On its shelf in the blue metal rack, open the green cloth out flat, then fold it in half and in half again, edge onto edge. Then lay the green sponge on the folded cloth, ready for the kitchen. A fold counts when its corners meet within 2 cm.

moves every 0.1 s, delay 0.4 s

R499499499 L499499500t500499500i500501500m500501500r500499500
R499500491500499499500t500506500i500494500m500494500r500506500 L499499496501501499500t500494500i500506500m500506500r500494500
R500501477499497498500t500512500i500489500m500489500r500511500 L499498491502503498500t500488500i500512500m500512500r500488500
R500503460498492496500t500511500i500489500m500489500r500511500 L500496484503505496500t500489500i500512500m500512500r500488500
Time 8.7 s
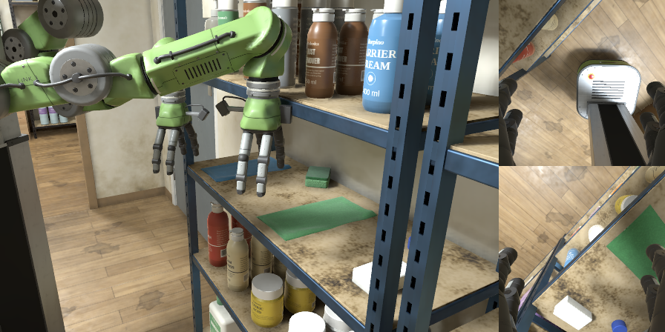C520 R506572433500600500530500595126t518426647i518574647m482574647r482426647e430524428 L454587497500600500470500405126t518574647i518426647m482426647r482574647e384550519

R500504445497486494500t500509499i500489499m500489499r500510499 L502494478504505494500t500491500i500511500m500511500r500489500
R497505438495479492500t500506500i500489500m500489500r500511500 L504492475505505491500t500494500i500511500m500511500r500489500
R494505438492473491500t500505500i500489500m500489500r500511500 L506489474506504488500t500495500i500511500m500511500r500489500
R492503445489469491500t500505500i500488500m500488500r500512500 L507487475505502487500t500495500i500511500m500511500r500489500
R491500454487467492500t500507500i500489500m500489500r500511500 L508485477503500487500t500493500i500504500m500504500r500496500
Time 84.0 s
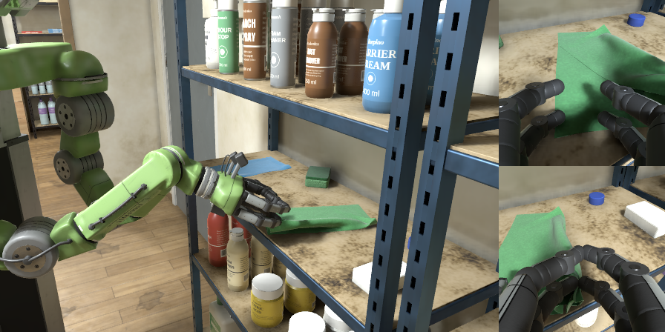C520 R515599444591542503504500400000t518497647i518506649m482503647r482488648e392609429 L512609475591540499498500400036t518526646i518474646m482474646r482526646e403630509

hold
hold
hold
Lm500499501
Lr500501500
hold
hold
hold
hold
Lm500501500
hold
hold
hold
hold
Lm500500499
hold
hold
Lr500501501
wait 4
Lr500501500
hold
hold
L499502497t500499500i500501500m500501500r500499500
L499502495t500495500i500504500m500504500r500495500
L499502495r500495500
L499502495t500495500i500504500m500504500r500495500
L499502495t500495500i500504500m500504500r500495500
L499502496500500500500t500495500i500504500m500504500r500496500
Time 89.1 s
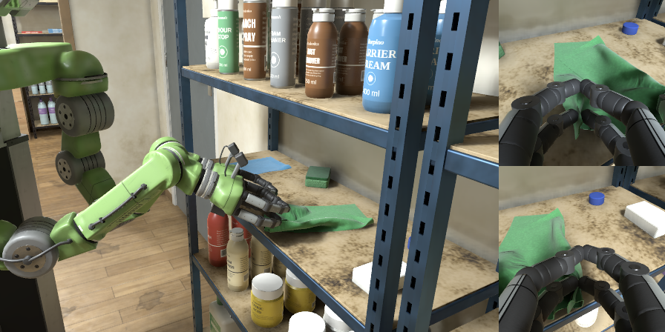C520 R515599444591542503504500400000t518497647i518506649m482503647r482488648e392609429 L511602474591540499498500400000t518504648i518492649m482489648r482506648e406627507

hold
Lr500459469
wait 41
R497497498504502500500 L497497500
R495495496509505500500 L495494499
R492491493516509501500 L492490497500500501500
R489487490523512502500 L489486496
R486485487529515502500 L487483495500500501500
R483484485532518502500 L486481495500500502500
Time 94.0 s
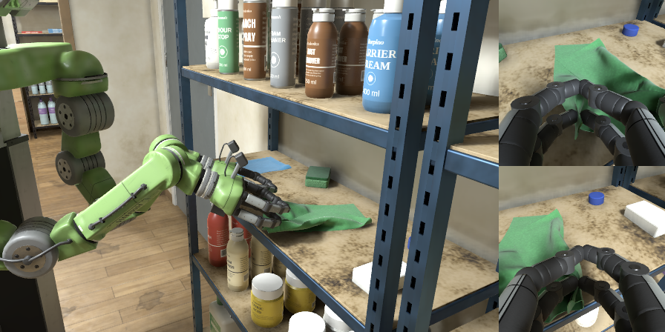C520 R515598444591542503502504400000t518497647i518506649m482503647r482488648e392609429 L510601474591541499498500400000t518502647i518493648m482489648r482505648e406627506

R482484484534519502500e499503497 L485479495
R483485487535519502500e500502497 L485479495500501502500
R483486487534520501500 L485480495500501502500
R481487487534520501500 L485480495500500502500
R480485487534520501500e503503498 L484480494500500502500
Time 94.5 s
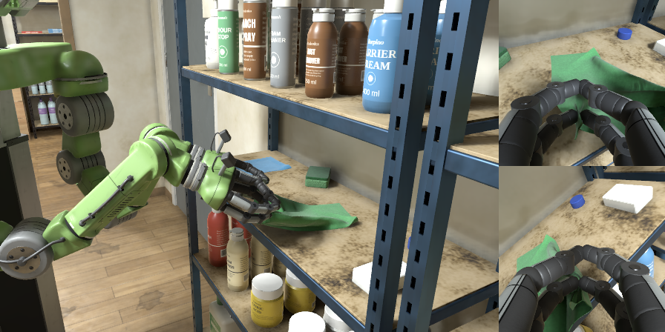C520 R508591437590544500476550416000t518497647i518506649m482504647r482489647e391609427 L504592471590543498498500400000t518502647i518493648m482489648r482505648e407623503

R481485488534520501500 L485479494
R482487489534520501500 L485481494500500502500
R481488491534520500500 L485482495
R481490492533520500500 L485483495500501502500
R481490492533520500500 L485484495e501489492
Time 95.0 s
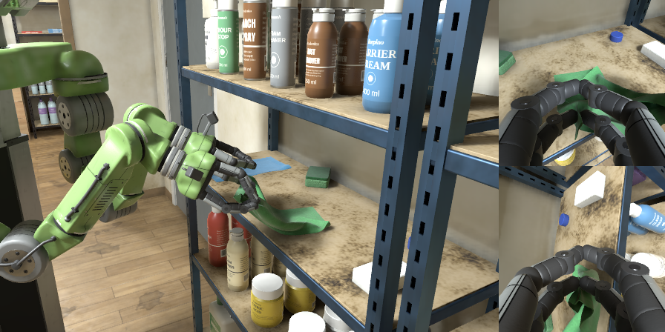C520 R498584430589546497454585475000t518497647i518506649m482504647r482489647e391611426 L496582468589546498498500400000t518502647i518493648m482489648r482505648e409616499

R481490493533521500500 L485485495500500502500e503491489
R482491493533521499500 L485485495e503490488
R482490494533521499500 L485485495500501502500e502489488
R482490495533521499500 L485485495e502489488
R482488496533522499500 L485485495500500502500e501489487
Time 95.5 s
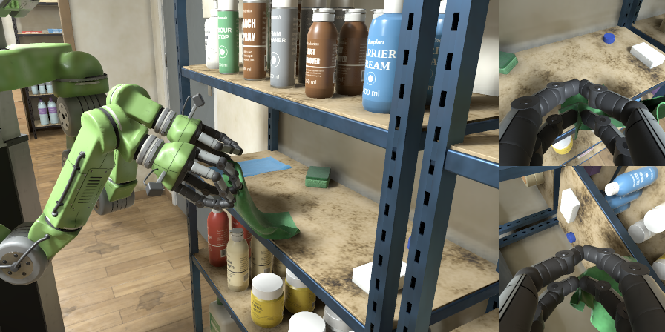C520 R489578425587549494459579546000t518497647i518506649m482504647r482490647e390610425 L489573465587548497497500400000t518502647i518493648m482489648r482505648e409609495

R483488496532521499500e509497501 L485485495e500487489
R486489497529519498500 L487486495500500501500e499488490
R488491498524517498500 L489489496500501501500e500491490
R491492498517512499500 L491491498500500501500e500493492
R494494499511507500500 L494494500500500501500e500496495
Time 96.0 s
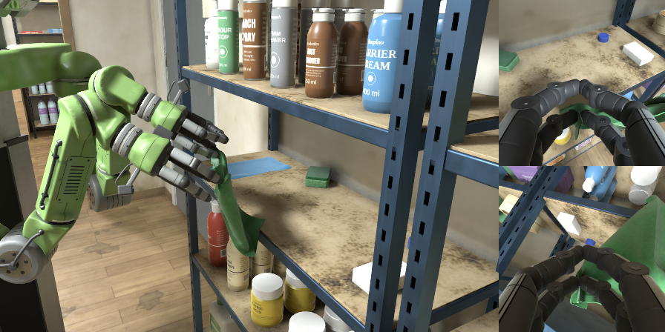C520 R479573422585551491489534593000t518497647i518506649m482504647r482489647e391609425 L481565462586551497496500400000t518502647i518493648m482489648r482505648e410603489

R497497499505504500500 L497497500
hold
R500500500500500500500
hold
hold
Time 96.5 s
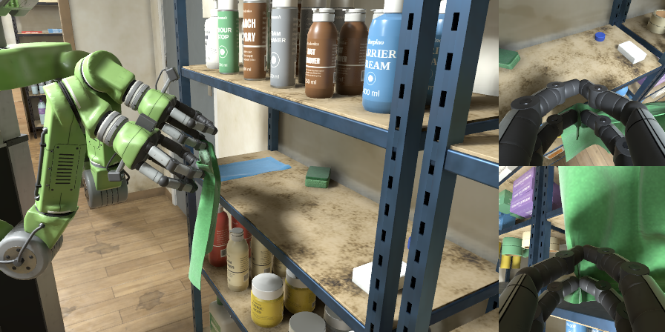C520 R474569421584553490512500599000t518497647i518506649m482504647r482490647e392607425 L477561461585553496496500400000t518502647i518493648m482490648r482505648e410600485

hold
hold
hold
hold
hold
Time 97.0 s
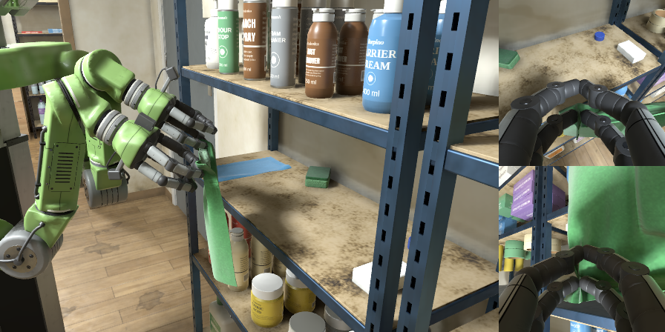C520 R474569421584553490513499599000t518497647i518506649m482504647r482490647e392607425 L477561460585553496496500400000t518502647i518493648m482490648r482505648e410600485

hold
hold
hold
hold
hold
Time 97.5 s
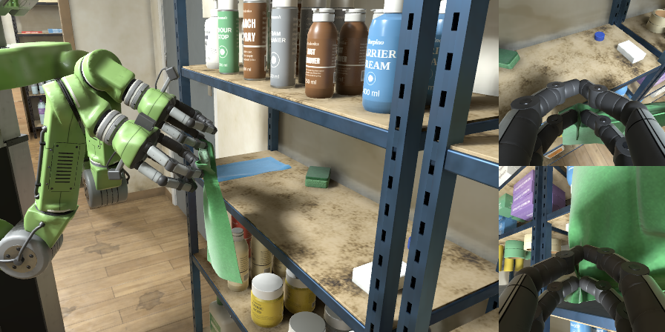C520 R474569421584553490513500599000t518497647i518506649m482504647r482490647e392607425 L477561460585553496496500400000t518502647i518493648m482490648r482505648e410600485

hold
hold
hold
hold
hold
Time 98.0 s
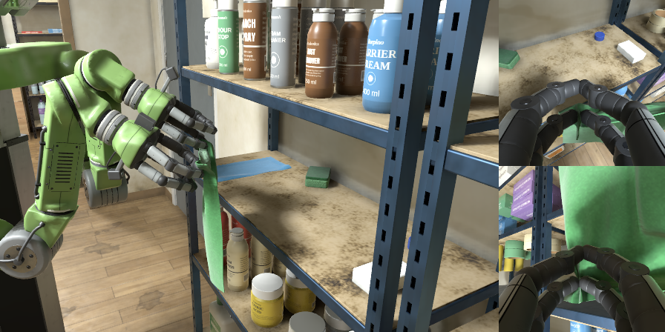C520 R474569421584553490513500599000t518497647i518506649m482504647r482490647e392607425 L477561460585553496496500400000t518502647i518493648m482490648r482505648e410600485

hold
hold
hold
hold
hold
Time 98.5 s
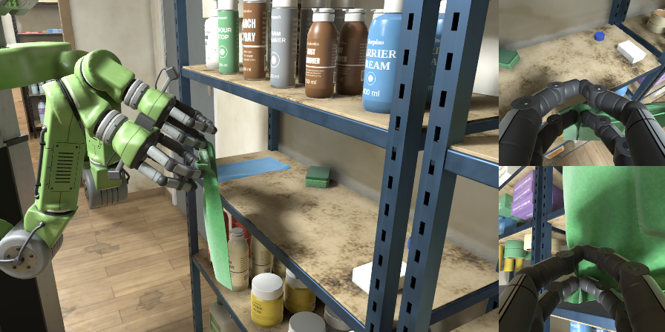C520 R474569421584553490513500599000t518497647i518506649m482504647r482490647e392607425 L477561460585553496496500400000t518502647i518493648m482490648r482505648e410600485

hold
hold
hold
hold
hold
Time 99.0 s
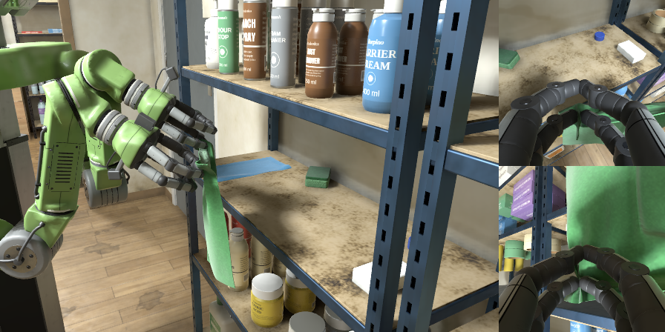C520 R474569421584553490513500599000t518497647i518506649m482504647r482490647e392607425 L477561460585553496496500400000t518502647i518493648m482490648r482505648e410600485

hold
hold
hold
hold
hold
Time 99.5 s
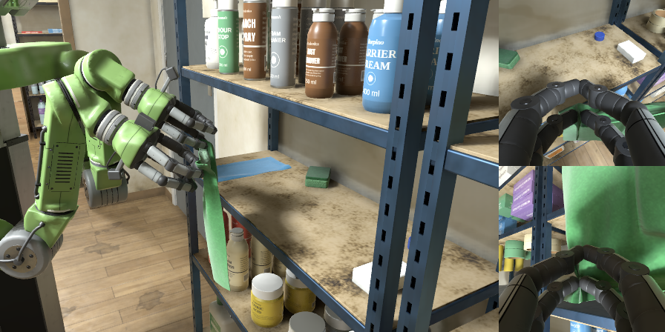C520 R474569421584553490513500599000t518497647i518506649m482504647r482490647e392607425 L477561460585553496496500400000t518502647i518493648m482490648r482505648e410600485

hold
hold
hold
hold
hold
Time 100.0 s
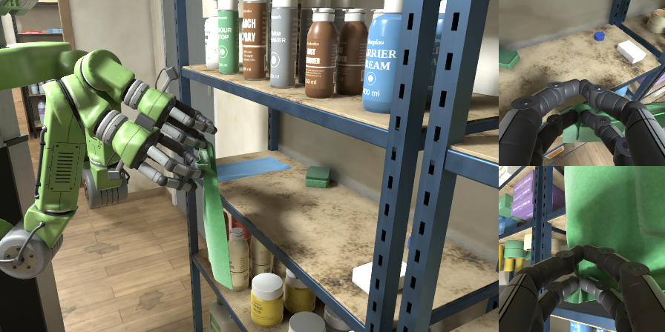C520 R474569421584553490513500599000t518497647i518506649m482504647r482490647e392607425 L477561460585553496496500400000t518502647i518493648m482490648r482505648e410600485

hold
hold
hold
hold
hold
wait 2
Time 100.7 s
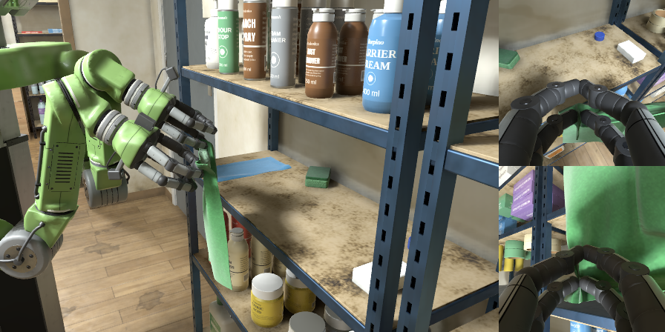C520 R474569421584553490513500599000t518497647i518506649m482504647r482490647e392607425 L477561460585553496496500400000t518502647i518493648m482490648r482505648e410600485

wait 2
R502503501 L501503502
R505507502 L503507503
R510513504500499501500 L506513505501499500500
R515518506500498502500 L509518507501498499500
R520522507 L511524508500498499500
R522526508499498501500 L513527508500498499500
R523527509499497501500 L514527509500498500500
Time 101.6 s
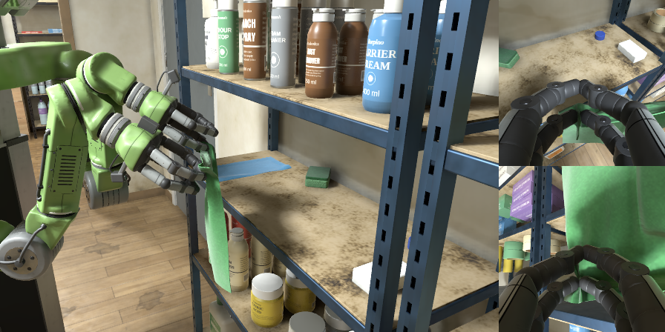C520 R477572422584554490512499599000t518497647i518506649m482504647r482490647e393609426 L478564461585553497496500400000t518502647i518493648m482490648r482505648e410602486

R524527510500497502500 L514527509500498500500
R525525510 L515525509500497499500
R526522511500498501500 L516522510
R528519512500497500500 L519519511501498500500
R530516513500497500500 L521516512501497500500
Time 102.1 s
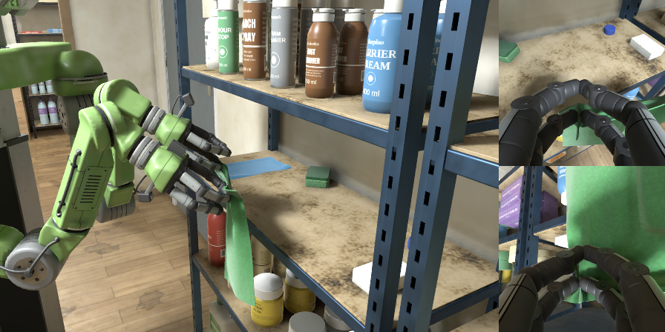C520 R489586426582557493508500600000t518497647i518506649m482504647r482490647e396615427 L485578465585552500500500400000t518502647i518493648m482490648r482505648e411615491

R532514513 L522514512
R532513513500498499500 L523513512500498500500
R532512514500497499500 L523511512500497500500
R532511514500497499500 L524511512
R533509514500497499500 L526509513500498499500
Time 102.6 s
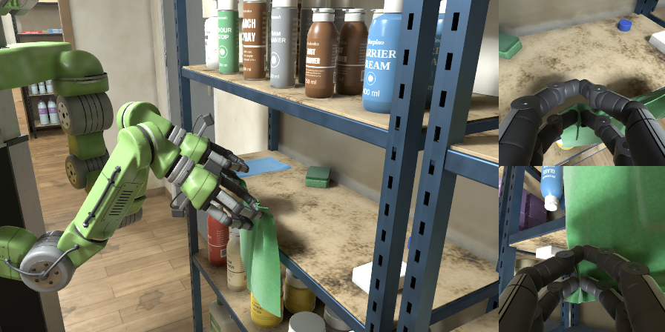C520 R504596433581558496505500600000t518497647i518506649m482504647r482490647e402617429 L496588471586552504504500400000t518502647i518493648m482490648r482505648e414622495

R533507514 L527507514500498499500
R533505514499498500500 L530504515500498500500
R533503515499497500500 L532503516500498500500
R534502515500498499500 L533503516501498500500
R534503515500498499500 L533503516501498499500
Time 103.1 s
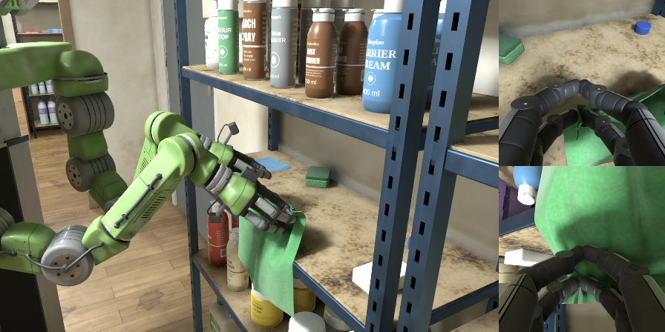C520 R522602441582558500501500600000t518497647i518506649m482504647r482490647e411614431 L510594477585551507508500400000t518502647i518493648m482490648r482505648e420624498

R534504514500498499500 L533503516500498499500
R532504514500498499500 L532504516
R529504513 L529504514500499500500
R525504511500498499500 L524504512
R517503508 L516503509
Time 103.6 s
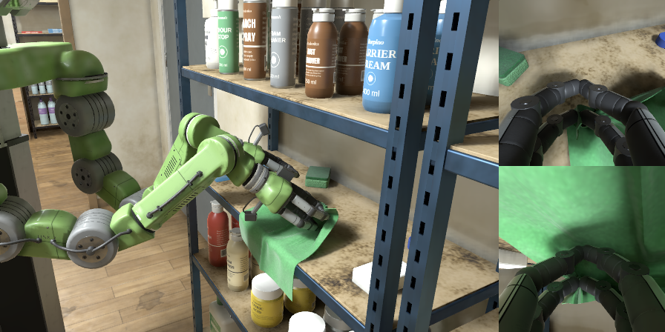C520 R540604449581558502497500600000t518497647i518506649m482504647r482490647e423605435 L528596486585552510512500401000t518502647i518493648m482490648r482505648e429622499

R510501504 L510502505501499499500
R504500501 L504500503
R501499500
L498499500500500500500
hold
